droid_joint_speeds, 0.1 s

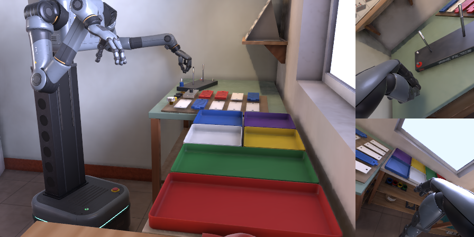R joints 11 18 -3 143 14 -115 20, 453 -247 1043, 0 0 -100, 100 0 0, 96, tips 17 -13 122, 29 106 123, 6 107 125, -18 107 121. L joints -35 43 40 105 61 -60 -9, 308 663 873, 0 0 -100, -95 -30 0, 0, tips 16 -43 122, 24 -51 125, 6 -48 123, -14 -43 56. Torso joints 667. Base. Camera 1310 -1301 1198, -45 85 -28, 88 47 0

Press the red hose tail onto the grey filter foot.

[0.01, 0.00, 0.00, -0.02, 0.00, 0.01, 0.00, 0.00, 0.000, 0.000, 0.000, 0.000, 0.000, 0.000, 0.000, 0.000, 0.000, 0.000, 0.000, 0.000, 0.01, 0.01, -0.01, -0.01, -0.01, 0.00, 0.01, 1.00, 0.000, 0.000, 0.000, 0.000, 0.000, 0.000, 0.000, 0.000, 0.000, 0.000, 0.000, 0.000, 0.000, -0.228, 0.000, 0.00]
